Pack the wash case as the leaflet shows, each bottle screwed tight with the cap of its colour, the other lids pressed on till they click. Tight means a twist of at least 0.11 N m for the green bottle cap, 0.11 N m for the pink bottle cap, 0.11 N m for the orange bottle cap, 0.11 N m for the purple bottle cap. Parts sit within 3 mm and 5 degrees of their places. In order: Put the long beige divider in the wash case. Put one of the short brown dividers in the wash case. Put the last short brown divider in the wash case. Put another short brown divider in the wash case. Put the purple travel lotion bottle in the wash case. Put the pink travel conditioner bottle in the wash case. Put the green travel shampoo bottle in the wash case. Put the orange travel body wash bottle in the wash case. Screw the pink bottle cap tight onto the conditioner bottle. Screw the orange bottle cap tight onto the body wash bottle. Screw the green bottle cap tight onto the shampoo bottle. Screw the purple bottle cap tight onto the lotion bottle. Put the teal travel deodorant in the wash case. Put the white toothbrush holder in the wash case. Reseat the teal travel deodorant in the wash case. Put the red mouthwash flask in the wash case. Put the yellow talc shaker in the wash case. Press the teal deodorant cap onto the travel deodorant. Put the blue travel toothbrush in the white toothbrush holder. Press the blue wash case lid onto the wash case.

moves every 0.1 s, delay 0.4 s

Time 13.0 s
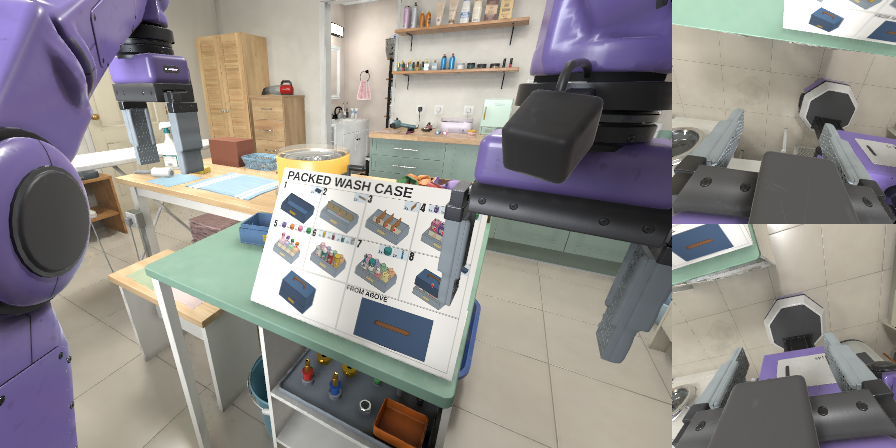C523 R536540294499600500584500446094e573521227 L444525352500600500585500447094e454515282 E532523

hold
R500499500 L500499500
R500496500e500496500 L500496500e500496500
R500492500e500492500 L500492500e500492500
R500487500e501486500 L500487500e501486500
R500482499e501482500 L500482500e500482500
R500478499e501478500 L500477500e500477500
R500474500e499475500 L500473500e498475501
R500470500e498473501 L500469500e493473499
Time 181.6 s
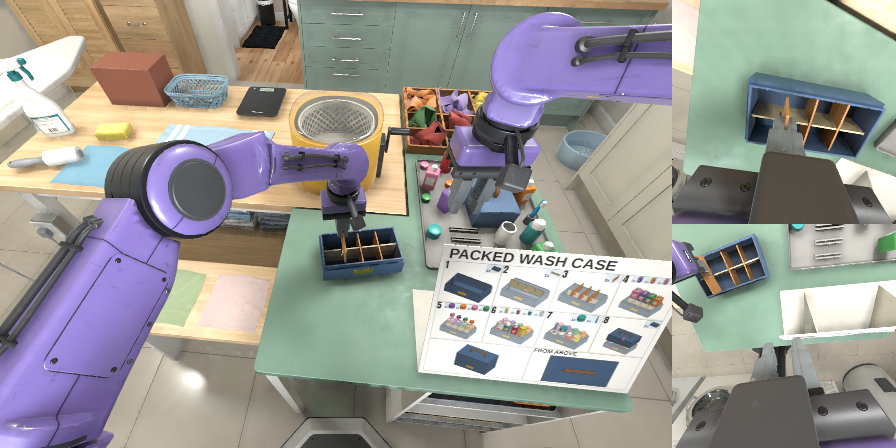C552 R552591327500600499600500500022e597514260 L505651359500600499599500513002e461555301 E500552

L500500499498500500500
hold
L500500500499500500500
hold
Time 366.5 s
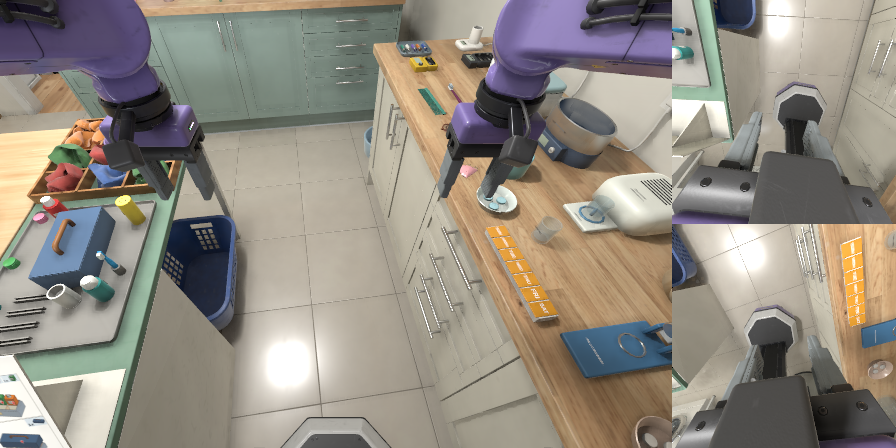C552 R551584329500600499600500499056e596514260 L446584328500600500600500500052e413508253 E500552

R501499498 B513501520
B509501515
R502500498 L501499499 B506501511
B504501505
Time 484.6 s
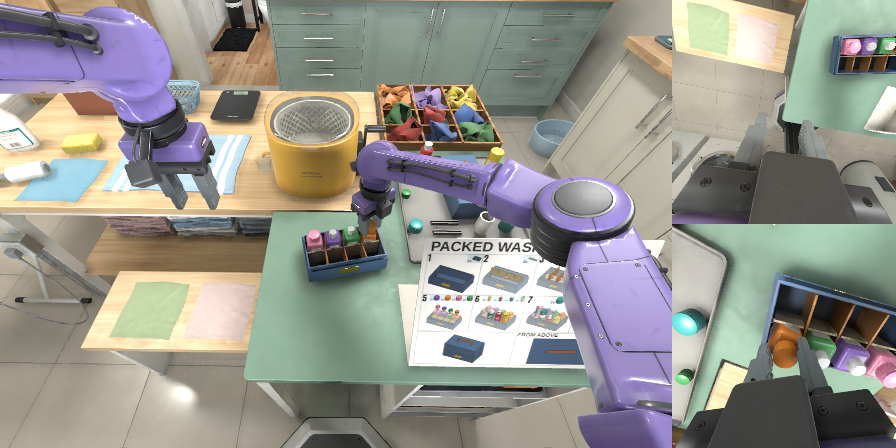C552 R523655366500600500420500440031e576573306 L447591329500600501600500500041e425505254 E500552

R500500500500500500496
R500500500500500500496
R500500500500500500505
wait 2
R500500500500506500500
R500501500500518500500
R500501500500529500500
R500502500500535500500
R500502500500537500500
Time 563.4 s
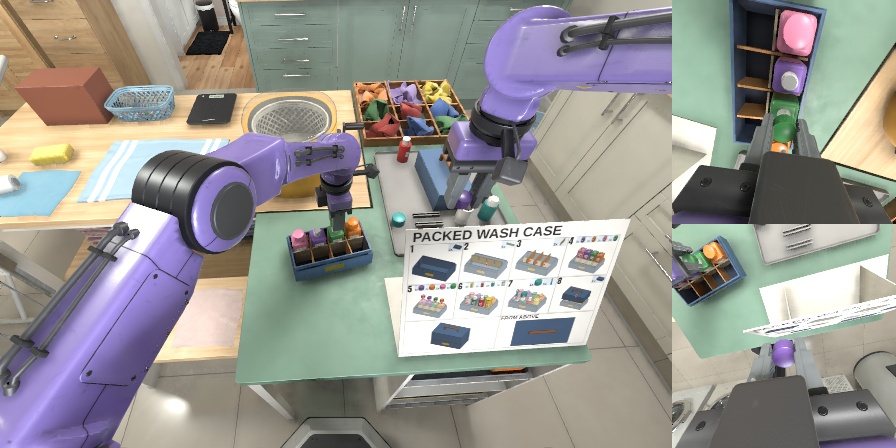C552 R552590329500600500600500500026e587509258 L502651366500600500476500597027e467557300 E500552

L500504501
L500504501
L500503500
L500503499
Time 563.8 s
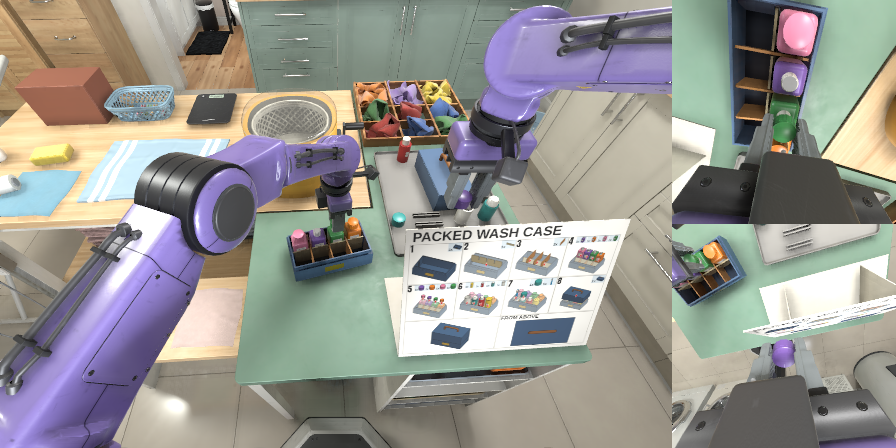C552 R552590329500600500600500500026e587509258 L502652366500600500476500597027e467558300 E500552

L500503499
L499503500
L499503500
L499503500
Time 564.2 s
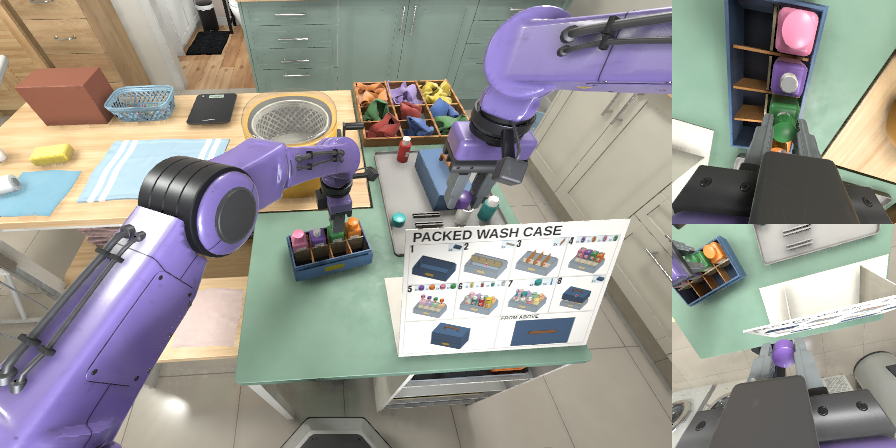C552 R552590329500600500600500500026e587509258 L502653366500600500476500597027e467559300 E500552

L500503500500499500500
L500504500
L500500500500500500500
hold
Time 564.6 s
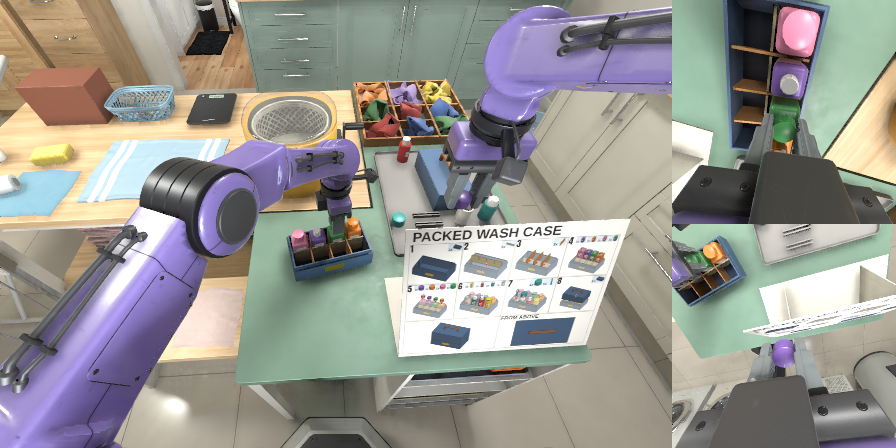C552 R552590329500600500600500500026e587509258 L502654366500600500476500597027e467560300 E500552

hold
hold
hold
hold
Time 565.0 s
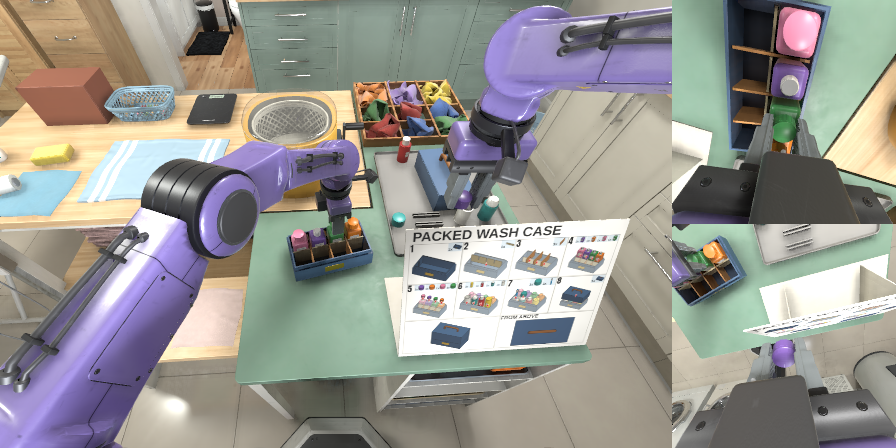C552 R552590329500600500600500500026e587509258 L502655366500600500475500597027e467560301 E500552

L501500500500503500500
L501501500500513500500
L501501500500524500500
L500502499500531500500
L500502499500534500500
L500502499500535500500
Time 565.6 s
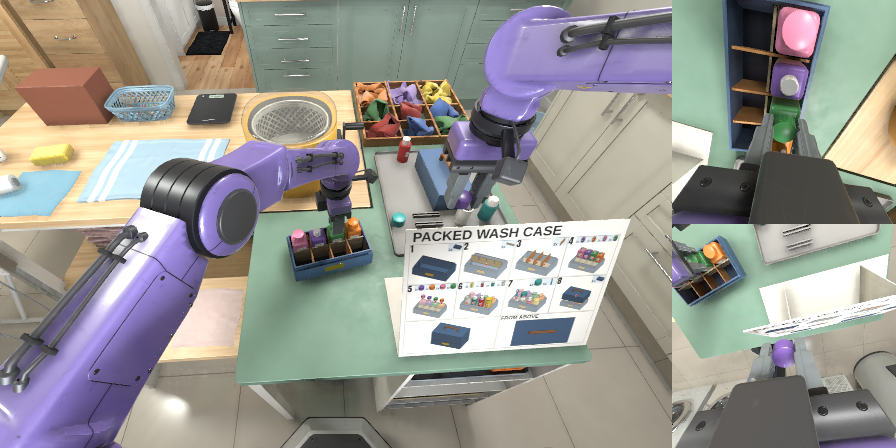C552 R552590329500600500600500500026e587509258 L502654366500600500476500597027e467560300 E500552

L500501499499535500500
L500502499499535500500
L500502499500534500500
L500501499500534500500
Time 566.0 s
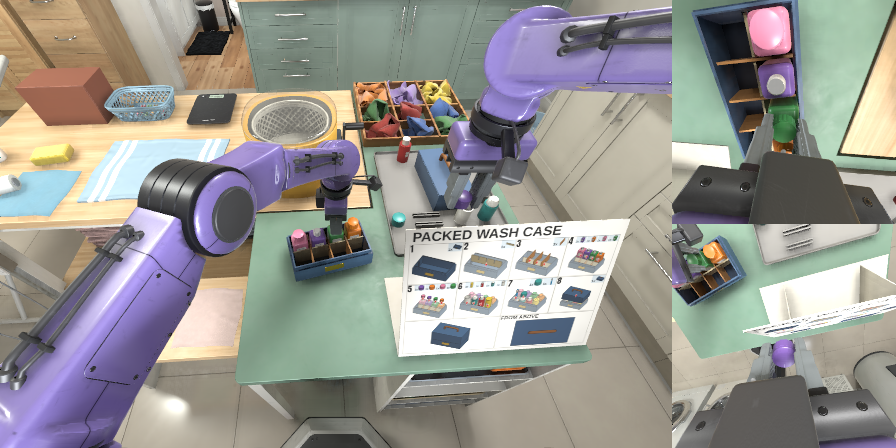C552 R552590329500600500600500500026e587509258 L502655366500600500508500600027e466560301 E500552

L500502499500535500500
L500502499500535500500
L499502500500535500500
L499501500500534500500
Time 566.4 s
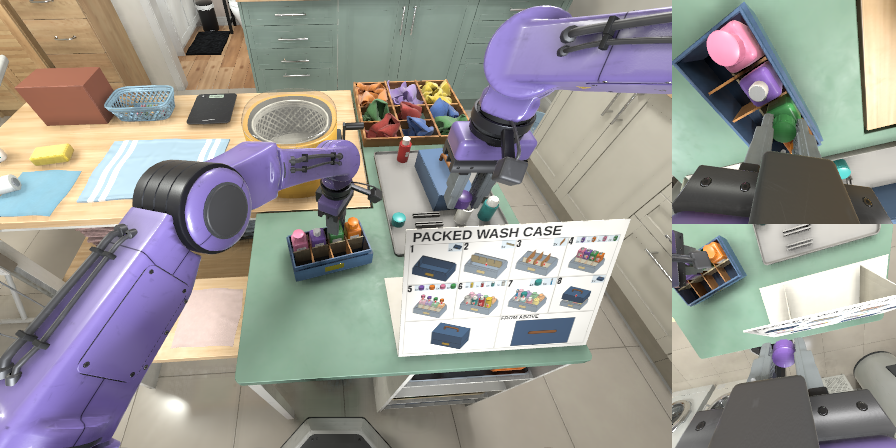C552 R552590329500600500600500500026e587509258 L502655366500600500547500588027e464560302 E500552

L499502500500534500500
L499502500500534500500
L499501499500535500500
L499501500500535500500
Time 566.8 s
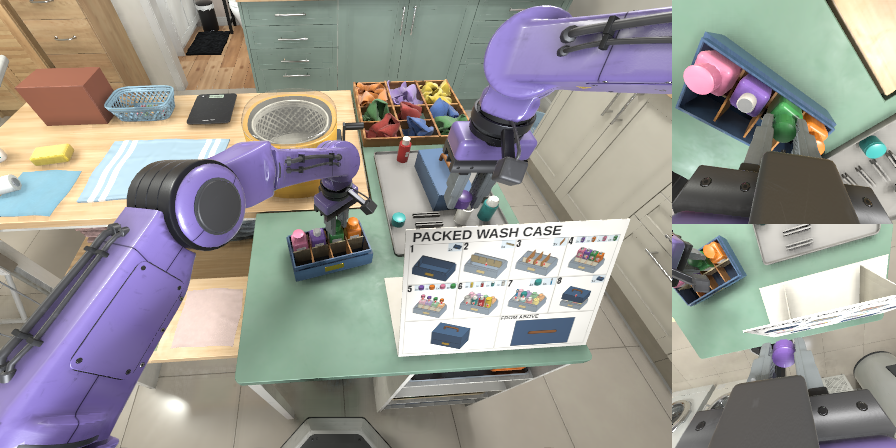C552 R552590329500600500600500500026e587509258 L502655365500600500579500562027e463561302 E500552

L499502500500535500500
L499502500500534500500
L499501500500534500500
L499502500500534500500
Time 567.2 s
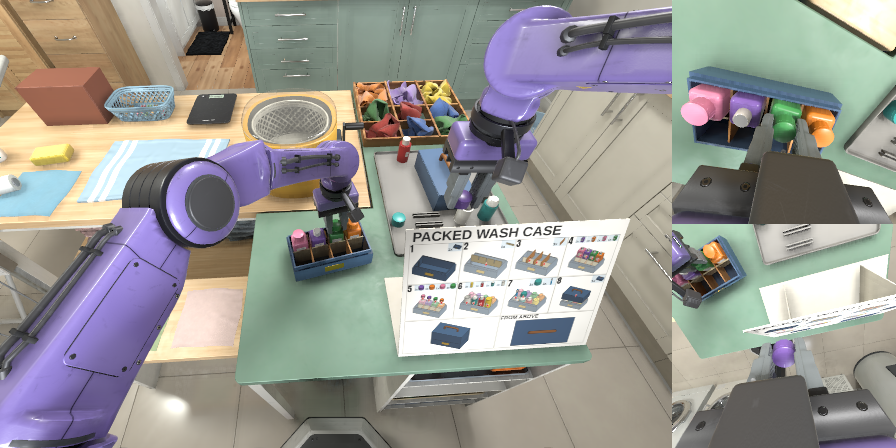C552 R552590329500600500600500500026e587509258 L502655365500600500597500525027e461561303 E500552

L499502500500535500500
L499502500500535500500
L499501500500535500500
L499501500500534500500
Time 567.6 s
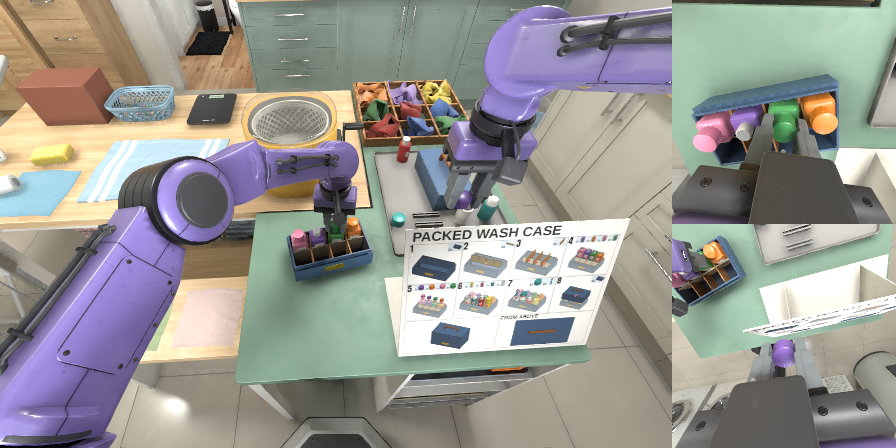C552 R552590329500600500600500500026e587509258 L501655365500600500599500484027e459562304 E500552

L499502501500534500500
L499502501500534500500
L499502501500534500500
L499501501500534500500
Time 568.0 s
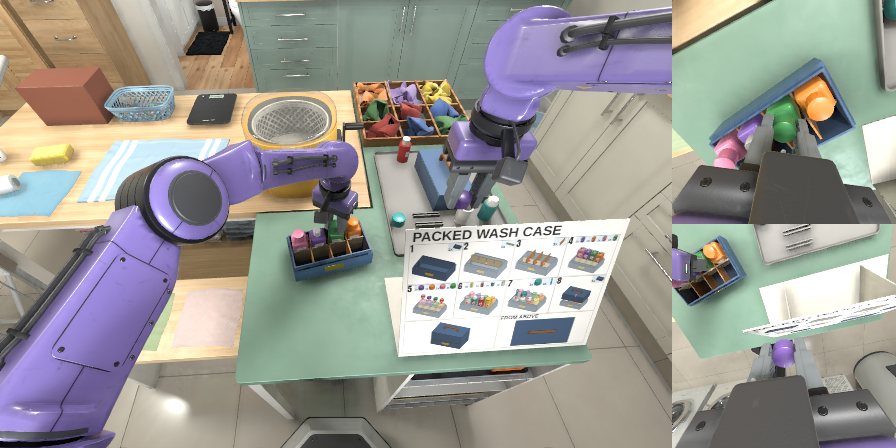C552 R552590329500600500600500500026e587509258 L501655365500600500584500446027e457563304 E500552

L499501501500534500500
L499502501500535500500
L499502501500535500500
L499501501500535500500
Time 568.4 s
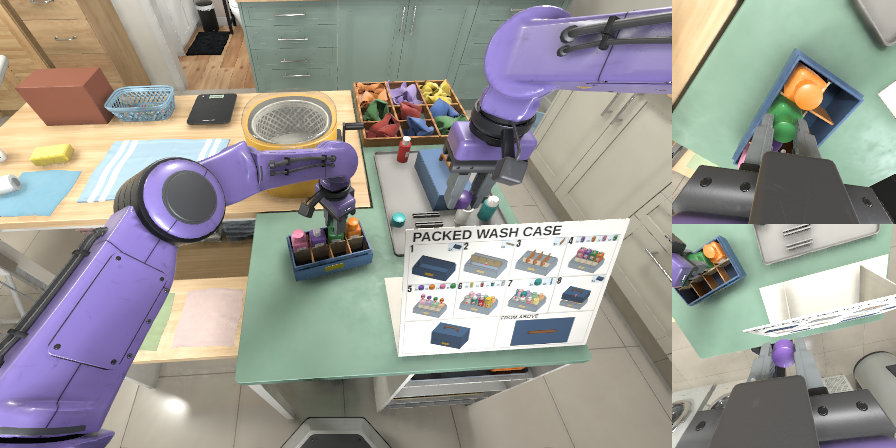C552 R552590329500600500600500500026e587509258 L501655366500600500556500417027e455564305 E500552

L499501501500534500500
L499502501500534500500
L500502501500534500500
L500501501500534500500
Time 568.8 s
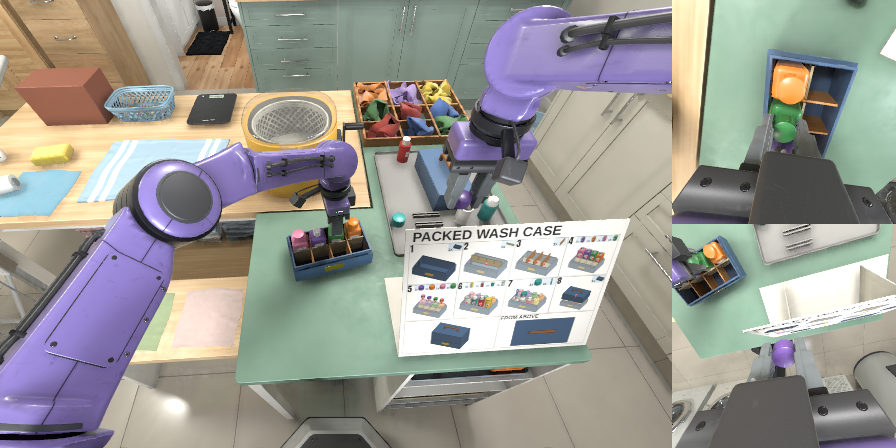C552 R552590329500600500600500500026e587509258 L501655366500600500518500402027e454566306 E500552

L500501501500534500500
L500502501500534500500
L500502501500535500500
L500501501500535500500
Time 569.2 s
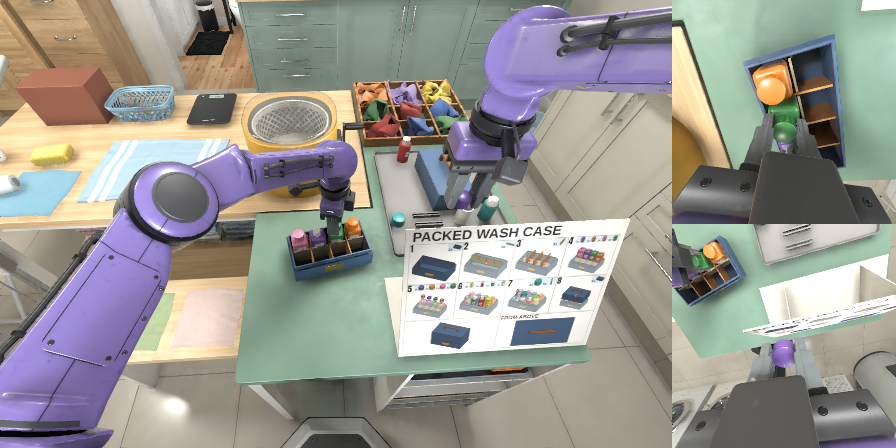C552 R552590329500600500600500500026e587509258 L501655366500600500477500403027e453567306 E500552

L500501501500534500500
L500502501500534500500
L500502501500534500500
L500501501500534500500
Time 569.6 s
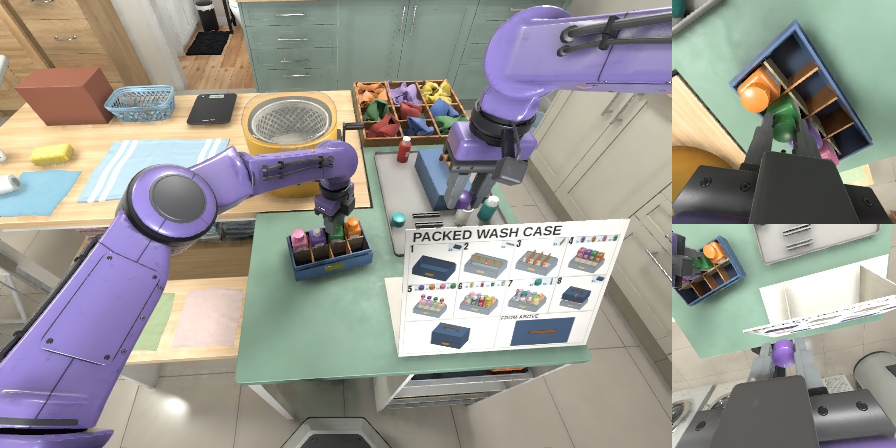C552 R552590329500600500600500500026e587509258 L501655366500600500440500420027e452568306 E500552

L500501501500534500500
L500502501500535500500
L500502501500535500500
L500501501500535500500
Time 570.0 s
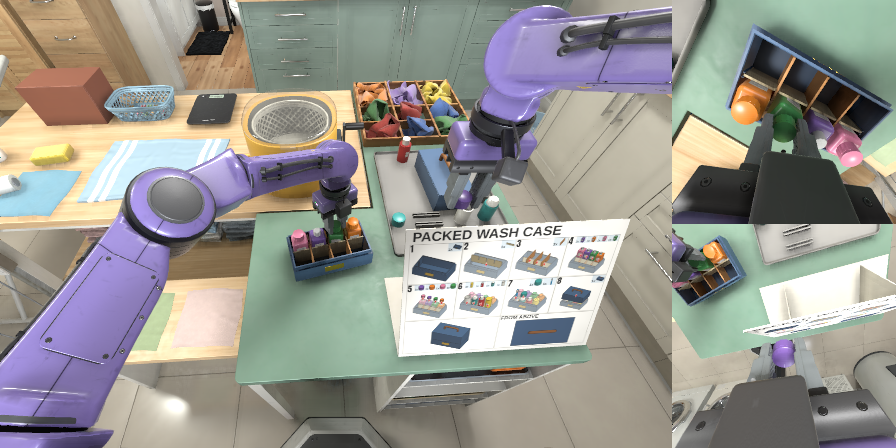C552 R552590329500600500600500500026e587509258 L501655366500600500413500451027e451570306 E500552

L500501501500534500500
L500502501500534500500
L500502501500534500500
L500501501500534500500
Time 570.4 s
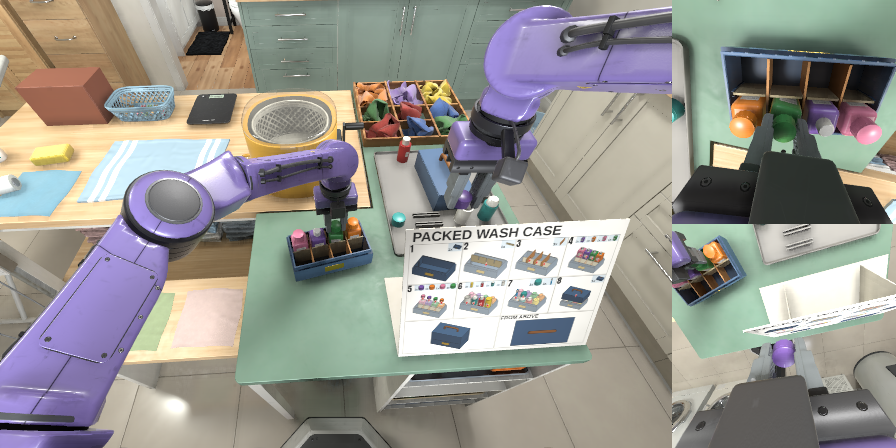C552 R552590329500600500600500500026e587509258 L502655367500600500401500490027e451571307 E500552

L500501501500534500500
L500502501500534500500
L500502501500531500500
L499502501500521500500
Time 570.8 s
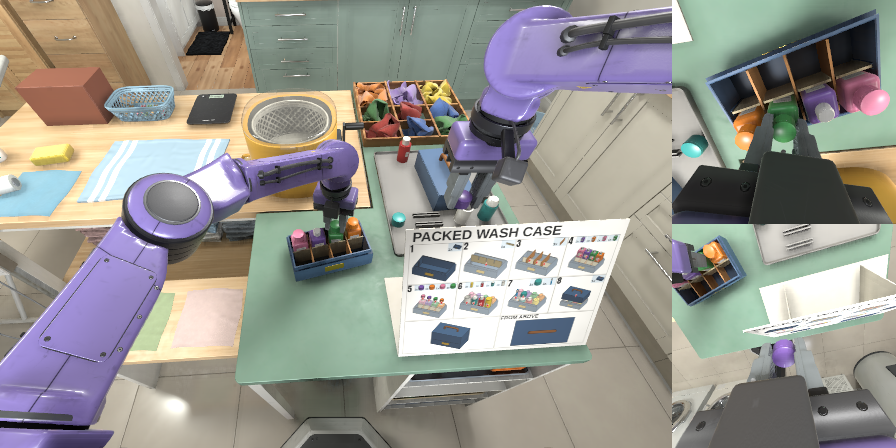C552 R552590329500600500600500500026e587509258 L502655366500600500405500530027e450573307 E500552

hold
hold
hold
L500500501500500500500
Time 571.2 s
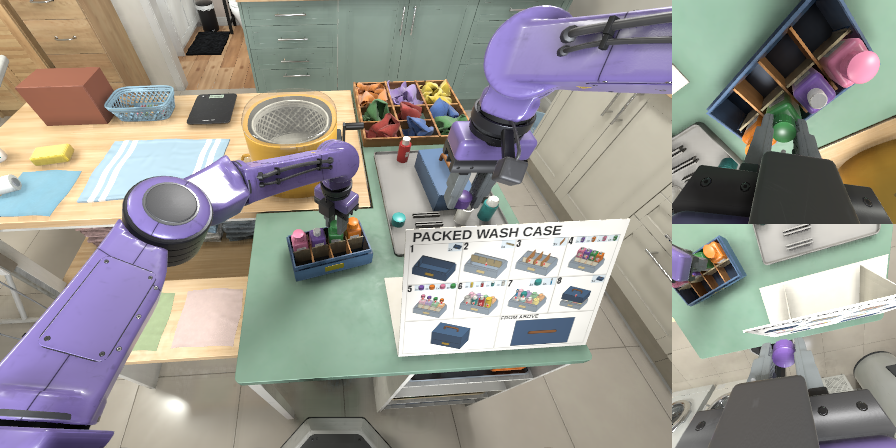C552 R552590329500600500600500500026e587509258 L502655366500600500424500565027e450574307 E500552

hold
hold
hold
hold
L500500500500500500500
